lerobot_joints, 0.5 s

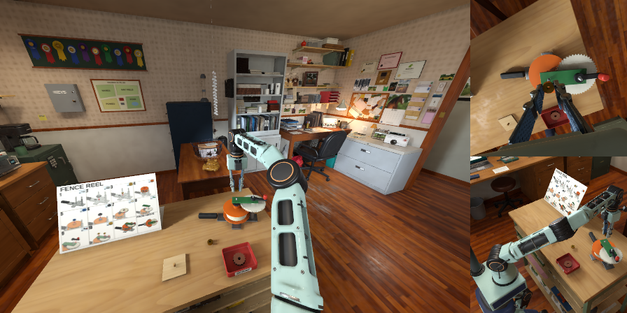R joints 41 60 66 50 -52 92 -162, 641 -191 209, 0 0 -100, -26 -97 0, 25. Torso joints 330. Camera 5 98 683, 84 -37 -39, -40 -92 0
{"j1.pos": 41.1, "j2.pos": 60.0, "j3.pos": 65.6, "j4.pos": 50.3, "j5.pos": -52.0, "j6.pos": 92.4, "j7.pos": -161.8, "grip.pos": 18, "t1.pos": 330.4}

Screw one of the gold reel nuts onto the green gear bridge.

{"j1.pos": 42.8, "j2.pos": 61.6, "j3.pos": 66.8, "j4.pos": 54.0, "j5.pos": -53.8, "j6.pos": 89.8, "j7.pos": -159.9, "grip.pos": 10, "t1.pos": 329.5}
